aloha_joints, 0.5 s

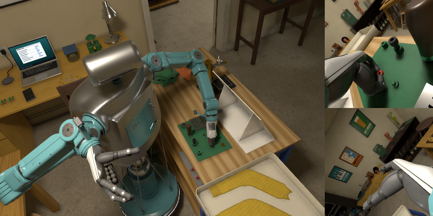R joints 31 103 25 137 -114 77 -12, 408 -357 641, 93 37 0, 35 -89 -29, 96, tips 15 -12 123, 21 106 124, 4 106 125. L joints 45 63 -79 107 68 -29 -17, 384 231 4, 0 0 -100, -54 84 0, 5, tips 18 -32 106, 18 -60 108, 6 -44 67. Torso joints 370. Base. Camera 695 -556 1223, -42 54 -73, 85 51 -11
[0.783, 1.097, -1.372, 1.859, 1.191, -0.504, -0.288, 0.05, 0.018, -0.032, 0.106, 0.018, -0.060, 0.108, 0.006, -0.044, 0.067, 0.542, 1.798, 0.432, 2.392, -1.992, 1.340, -0.209, 1.00, 0.015, -0.012, 0.123, 0.021, 0.106, 0.124, 0.004, 0.106, 0.125, 0.370, 0.000, 0.000, 0.000]

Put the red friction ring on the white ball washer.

[0.797, 1.120, -1.359, 1.900, 1.191, -0.532, -0.267, 0.00, 0.018, -0.034, 0.105, 0.019, -0.056, 0.107, 0.006, -0.045, 0.065, 0.542, 1.799, 0.432, 2.392, -1.992, 1.339, -0.209, 1.00, 0.015, -0.012, 0.123, 0.021, 0.106, 0.124, 0.004, 0.106, 0.125, 0.370, 0.000, 0.000, 0.000]
